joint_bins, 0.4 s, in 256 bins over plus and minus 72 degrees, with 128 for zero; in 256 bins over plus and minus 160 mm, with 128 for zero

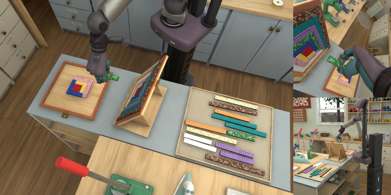R joints -10 24 -11 88 20 49 -38, 574 59 1124, -20 -10 -97, 86 45 -23, 17, tips 15 30 124, 24 62 125, 7 62 125, -10 42 56, -22 42 51. Torso joints 745. Base. Camera 819 525 1894, -33 -31 -89, -70 72 1

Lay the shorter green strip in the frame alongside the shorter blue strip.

142 156 130 107 134 127 114 5 128 128 128 128 128 128 128 128 128 128 128 128 128 128 128 128 128 128 128
